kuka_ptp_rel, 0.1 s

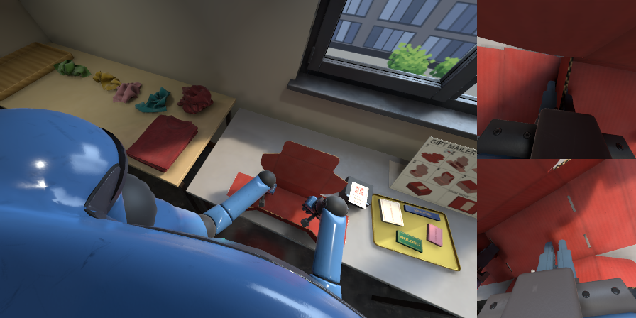R joints -6 -6 105 8 -86 22, 444 -144 848, 21 16 -96, -25 -94 -21, 9. L joints -23 5 80 -6 -73 25, 483 65 778, 24 0 -97, 0 -100 0, 7. Torso joints 750. Base. Camera 89 31 1662, 48 23 -85, 43 -90 0

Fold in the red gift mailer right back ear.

R: PTP_REL {A1 2.56, A2 1.05, A3 -0.45, A4 1.73, A5 -1.83, A6 -0.08}
R: GRIP(0.0)
L: GRIP(0.4)
